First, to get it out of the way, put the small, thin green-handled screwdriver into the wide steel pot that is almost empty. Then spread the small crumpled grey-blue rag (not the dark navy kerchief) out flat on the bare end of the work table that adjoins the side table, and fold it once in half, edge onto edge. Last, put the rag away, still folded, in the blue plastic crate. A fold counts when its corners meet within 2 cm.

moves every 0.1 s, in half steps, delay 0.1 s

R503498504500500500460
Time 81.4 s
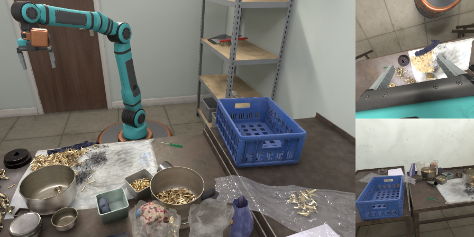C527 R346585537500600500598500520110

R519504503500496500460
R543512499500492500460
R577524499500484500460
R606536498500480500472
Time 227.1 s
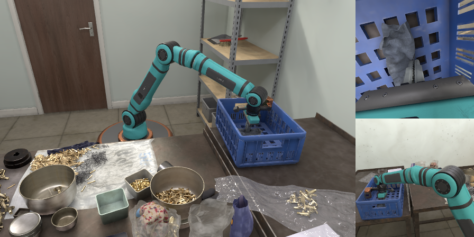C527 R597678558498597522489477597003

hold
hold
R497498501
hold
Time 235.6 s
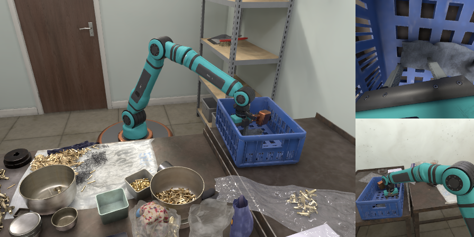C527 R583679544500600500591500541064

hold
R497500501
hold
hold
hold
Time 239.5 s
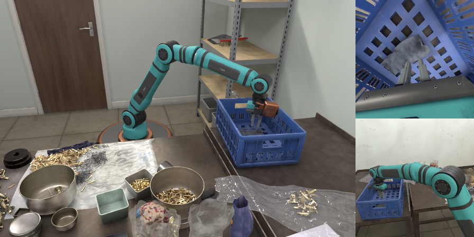C527 R604665546501600500593499464012

R500562504
R499556502
R499548502
R499530502
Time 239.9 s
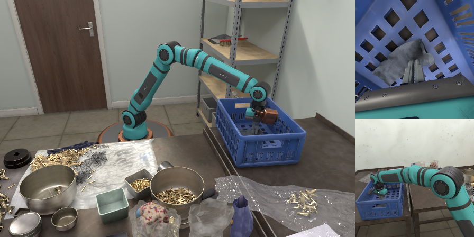C527 R605677547502600499594498467004

hold
R497502501
R497502501
hold
hold
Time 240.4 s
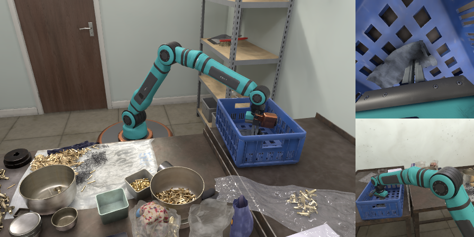C527 R605679547502600499594497467004

R521502495501500503540
R539502489500500504540
R539502489500500504540
R523502494501500503526
hold
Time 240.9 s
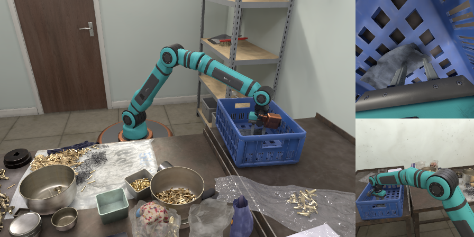C527 R609679546500600499594499467050

hold
hold
hold
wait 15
R500476500
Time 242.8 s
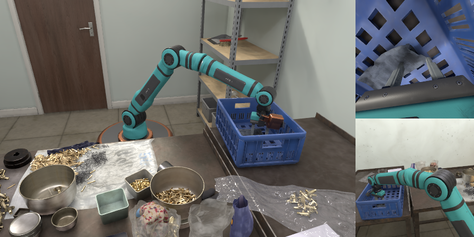C527 R610679545500600500594500467058

R500452500
R498424499
R498406499
R497392496
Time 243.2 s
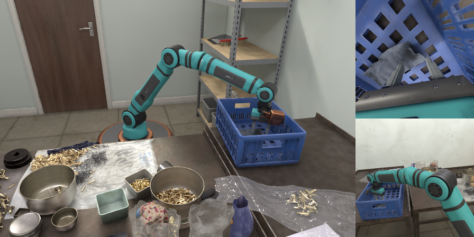C527 R610670545500600500594500467058

R501380494500502500500
R506370488500514500500
R512366481500530500500
R519368476500550500500
